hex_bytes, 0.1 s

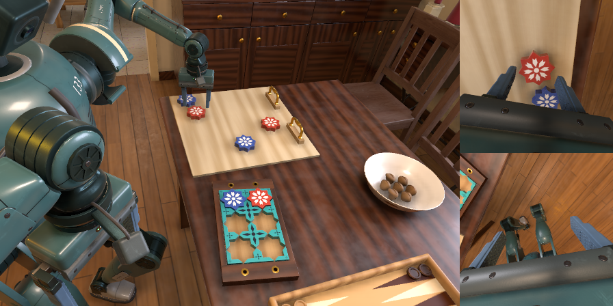R -137 412 211, 0 100 0, -42 0 -91, 110. L -66 641 930, 0 100 0, -100 0 2, 67. Base. Camera 701, 5 68 73, 100 -8 0

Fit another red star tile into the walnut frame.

8008008008008008000007FC7FB8018028097FB63F800800800
